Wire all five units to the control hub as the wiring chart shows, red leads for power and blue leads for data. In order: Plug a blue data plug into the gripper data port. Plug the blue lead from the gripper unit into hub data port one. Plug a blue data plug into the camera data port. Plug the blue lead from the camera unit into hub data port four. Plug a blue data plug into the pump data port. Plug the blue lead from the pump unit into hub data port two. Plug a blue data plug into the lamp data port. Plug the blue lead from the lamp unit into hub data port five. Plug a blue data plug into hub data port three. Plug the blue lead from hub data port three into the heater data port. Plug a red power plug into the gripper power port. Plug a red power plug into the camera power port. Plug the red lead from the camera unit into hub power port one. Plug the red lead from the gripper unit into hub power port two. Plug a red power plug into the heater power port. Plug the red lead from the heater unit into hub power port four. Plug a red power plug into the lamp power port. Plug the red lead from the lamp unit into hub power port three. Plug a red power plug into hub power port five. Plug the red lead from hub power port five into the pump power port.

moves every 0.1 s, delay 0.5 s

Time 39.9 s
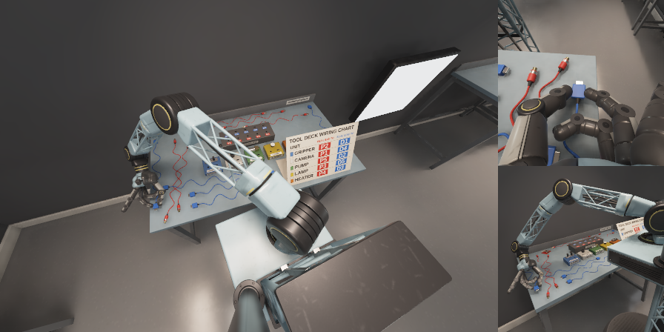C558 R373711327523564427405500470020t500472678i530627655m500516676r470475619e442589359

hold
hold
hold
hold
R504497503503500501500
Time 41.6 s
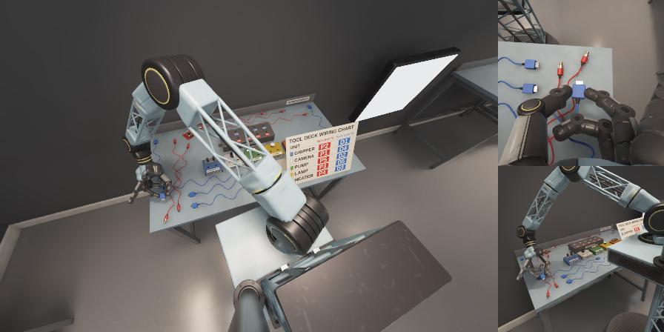C558 R386698337515584448404500471020t500472678i530627655m500515676r470475619e453560353

R522487515514499504500
R522488515514499503500
R521488515515500503500
R523492516515500504500
R526497516514500503500
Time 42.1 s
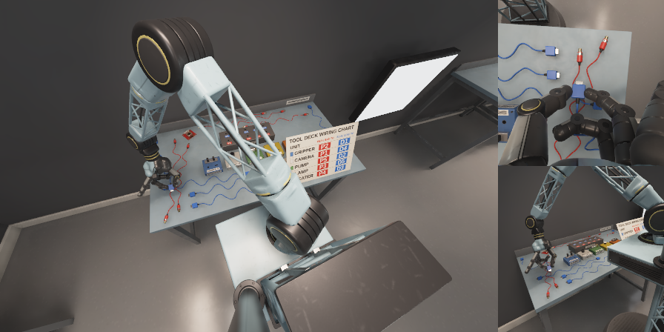C558 R397693344509594468404499471020t500472678i530627655m500515676r470475619e463540343

R528501518514500503500
R527503518515500503500
R527503517515500503500
R527502516514500503500
R524501515513500502500
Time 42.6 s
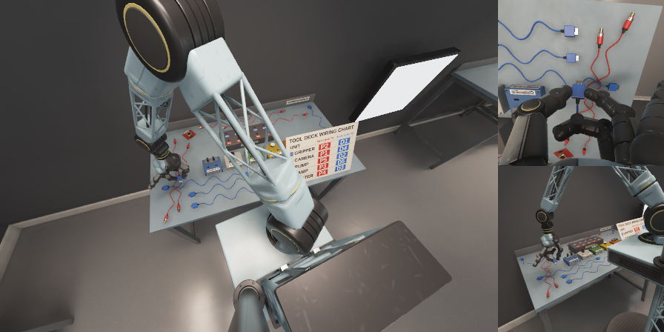C558 R408687353501600493404499471020t500472678i530627655m500515676r470475619e472526330

R520501512511500502500
R517501511510500501500
R517502511510500501500
R516502511509500501500
R516502510509500502500
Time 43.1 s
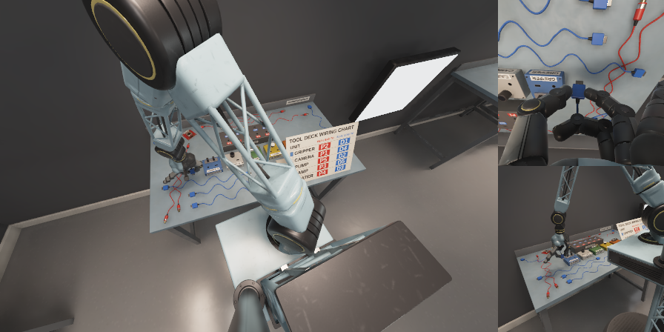C558 R424688364495598520404501471020t500472678i530627655m500515676r470475619e472519317

R517502512510501502500
R519502512511501502500e466522457
R520502514512500502500
R524503517514500502500
R526503518515500503500e457542461
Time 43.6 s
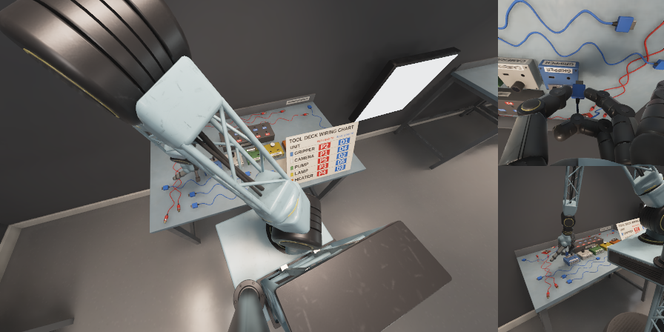C558 R433688370491593535404502471020t500472678i530627655m500515676r470475619e465520301

R522506516513500502500
R518510513511500502500
R511515508
R504516502503500500500
R502512501
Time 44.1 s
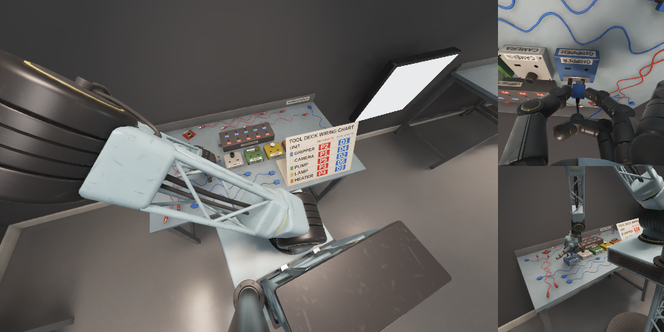C558 R444690378487584553404503472020t500472678i530627655m500515676r470475619e448531282

hold
hold
hold
hold
R500502500501500500500
